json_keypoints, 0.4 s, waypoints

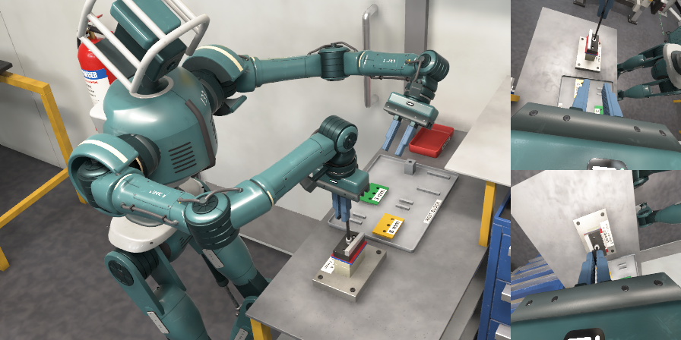R 487 -3 194, 0 0 -100, -99 17 0, 5. L 517 222 221, -19 -69 -70, -98 18 10, 24. Base. Camera 936 -938 1117, -46 65 -60, 86 49 -12
{"right": {"points": [486.9, -3.5, 313.9, 499.3, -5.5, 193.9, 474.5, -1.2, 193.9]}, "left": {"points": [540.1, 304.7, 305.6, 495.7, 226.2, 223.5, 538.5, 218.5, 219.3]}, "base": [0.0, 0.0, 0.000]}

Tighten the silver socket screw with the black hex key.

{"right": {"points": [475.8, 4.8, 313.8, 480.0, -4.2, 193.8, 471.4, 13.9, 193.8]}, "left": {"points": [540.3, 304.6, 305.6, 495.9, 226.1, 223.5, 538.7, 218.4, 219.3]}, "base": [-0.1, 0.1, 0.000]}
